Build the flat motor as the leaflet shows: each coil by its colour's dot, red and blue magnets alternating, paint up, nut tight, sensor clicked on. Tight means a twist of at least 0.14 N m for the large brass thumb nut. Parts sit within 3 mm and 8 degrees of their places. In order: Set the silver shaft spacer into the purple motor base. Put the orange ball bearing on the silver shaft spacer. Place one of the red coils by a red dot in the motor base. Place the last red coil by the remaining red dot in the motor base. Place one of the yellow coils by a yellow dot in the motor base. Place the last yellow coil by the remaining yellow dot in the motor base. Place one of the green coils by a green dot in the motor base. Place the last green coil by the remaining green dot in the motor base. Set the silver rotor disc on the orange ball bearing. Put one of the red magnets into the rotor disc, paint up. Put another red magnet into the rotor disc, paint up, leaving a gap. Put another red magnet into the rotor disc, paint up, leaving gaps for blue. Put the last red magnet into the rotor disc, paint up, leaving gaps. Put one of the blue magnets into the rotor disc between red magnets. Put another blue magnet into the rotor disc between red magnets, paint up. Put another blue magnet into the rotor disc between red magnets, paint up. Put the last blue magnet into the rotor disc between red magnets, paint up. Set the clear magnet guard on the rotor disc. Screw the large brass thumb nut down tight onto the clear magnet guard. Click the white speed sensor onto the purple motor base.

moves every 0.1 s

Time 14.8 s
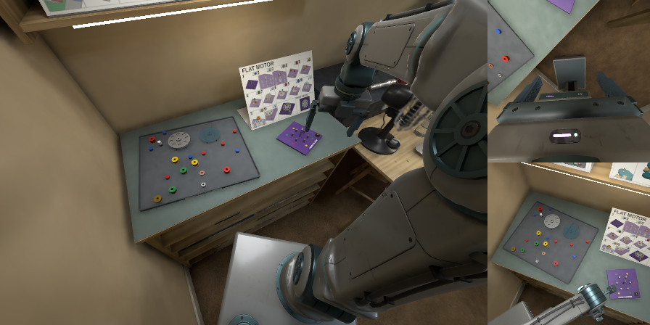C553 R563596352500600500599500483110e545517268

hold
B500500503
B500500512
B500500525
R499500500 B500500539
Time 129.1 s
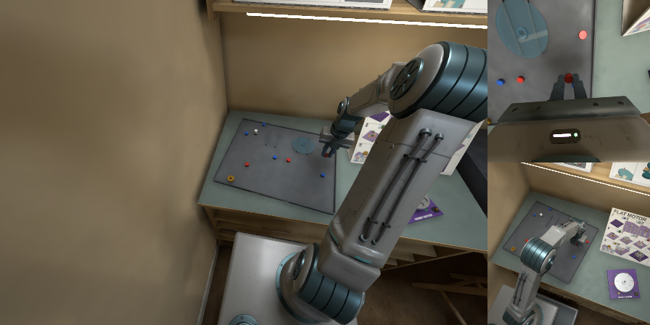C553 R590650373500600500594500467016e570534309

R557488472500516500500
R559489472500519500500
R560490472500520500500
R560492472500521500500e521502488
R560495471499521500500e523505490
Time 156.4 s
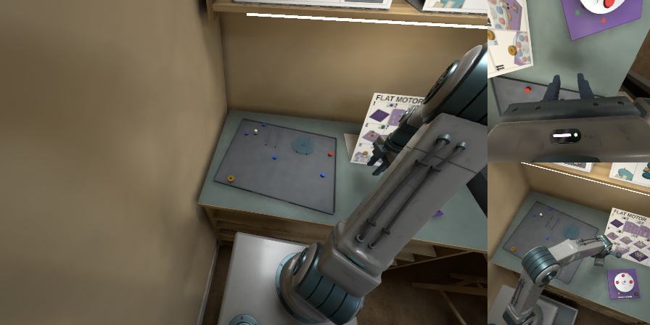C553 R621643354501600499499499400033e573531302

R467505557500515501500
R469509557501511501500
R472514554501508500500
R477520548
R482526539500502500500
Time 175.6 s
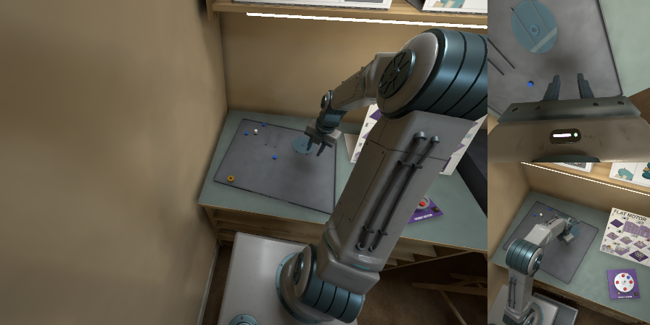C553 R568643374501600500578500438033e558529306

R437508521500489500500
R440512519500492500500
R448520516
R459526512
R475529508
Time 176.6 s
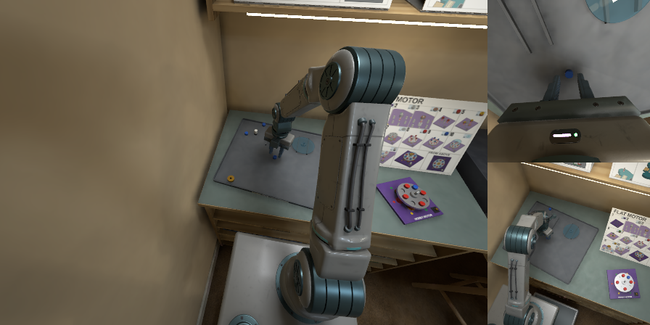C553 R536661383500600500585500448033e547540323

R501501500
hold
hold
hold
R500506501
R501512501
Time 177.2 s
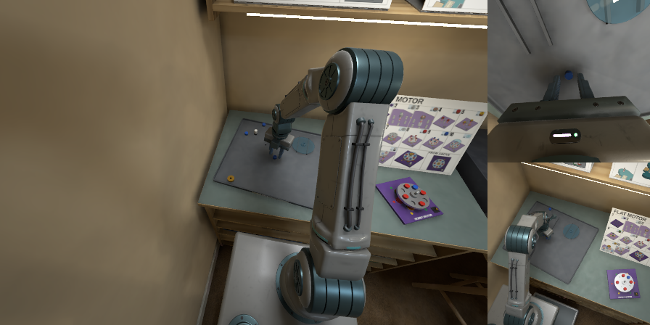C553 R536663384500600500586500448033e547540323

R501513501
R500509500
hold
hold
hold
R500500499500500500478
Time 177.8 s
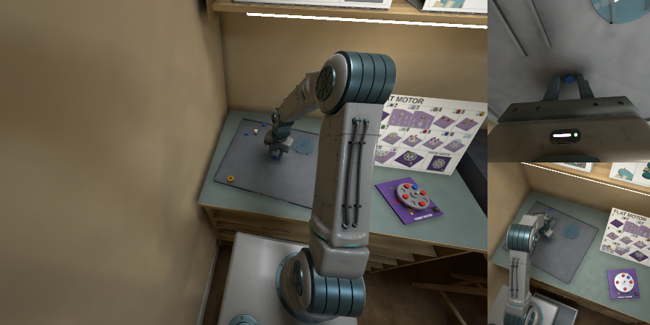C553 R536666384500600500586500448033e547542325

hold
R500500500
hold
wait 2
R500492500
R501483500
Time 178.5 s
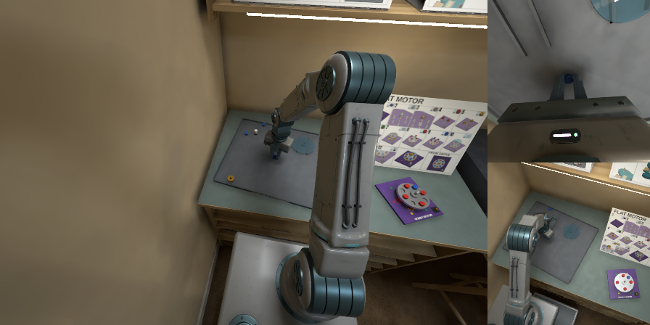C553 R536666384500600500586500448016e547542325

R504474499
R507471498
R510473497
R512479495
R509489496
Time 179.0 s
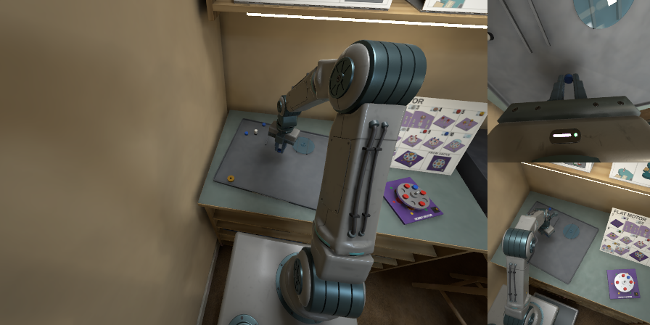C553 R539653383500600500586500448016e549535317

hold
hold
hold
R509498496
R520496492
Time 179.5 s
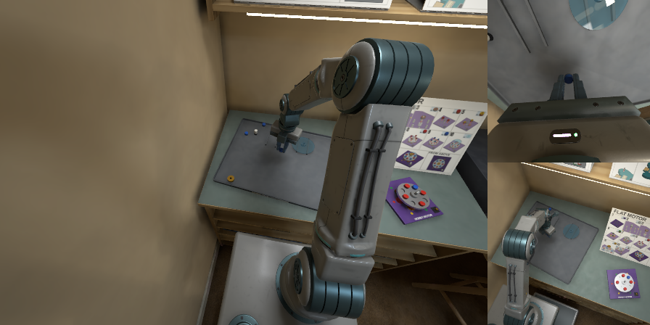C553 R542651382500600500586500448016e549535316

R536492486
R548489481
R557488478e525489478
R560489477
R562491477
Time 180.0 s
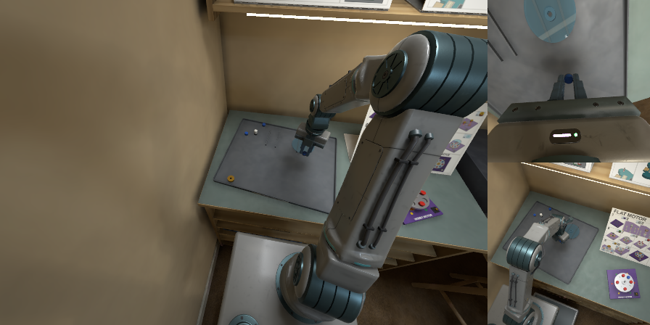C553 R566647373500600500586500448016e560530306

R562492476
R561493475
R561494475
R560497475
R559500474
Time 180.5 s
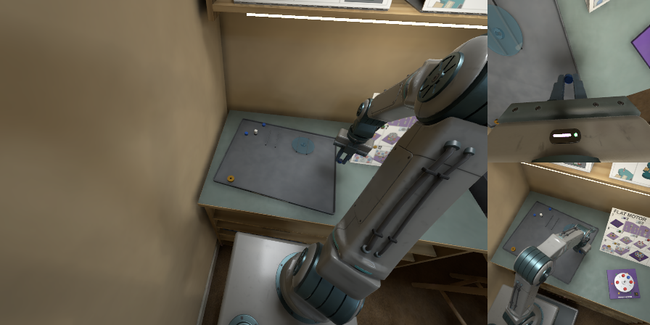C553 R598643360500600500586500448016e570528298

R559501475
R561501476
R562500477
R562500477
R561500478
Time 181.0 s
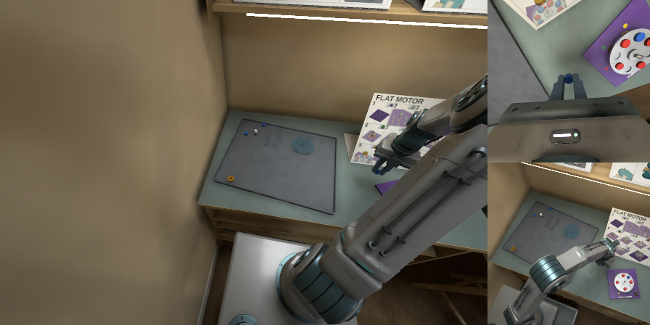C553 R630644348500600500586500448016e583532295

R559502479
R551505481
R542510484e526515495
R527516489
R515521493
